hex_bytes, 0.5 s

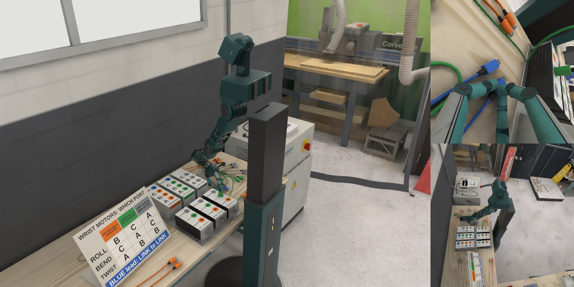R -3 1228 1674, 41 57 -71, -61 -40 -68, 7, tips 0 -17 151, -2 -1 147, -14 8 152. Base. Camera 1252, -1 48 88, 100 2 0

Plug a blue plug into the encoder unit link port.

87584379C800800800FFF8007C283186783F8597B481984D800800800
